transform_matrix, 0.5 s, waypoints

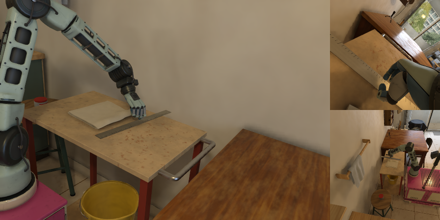R 738 -260 817, 0 -1 -100, -13 -99 1, 6, tips 15 25 91, 15 50 92, 5 37 62, -8 34 55, -18 33 50. Camera -99 -902 1304, 79 48 -38, 55 -83 10
matrix: 0.991 -0.131 0.001 0.738 -0.131 -0.991 -0.007 -0.260 0.001 0.007 -1.000 0.817; gripper: 0.006; thumb: 0.015 0.025 0.091; index: 0.015 0.050 0.092; middle: 0.005 0.037 0.062; ring: -0.008 0.034 0.055; little: -0.018 0.033 0.050

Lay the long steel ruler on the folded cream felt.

matrix: 0.991 -0.131 0.001 0.740 -0.131 -0.991 -0.007 -0.259 0.002 0.007 -1.000 0.801; gripper: 0.027; thumb: 0.014 0.013 0.092; index: 0.013 0.067 0.092; little: -0.018 0.033 0.051
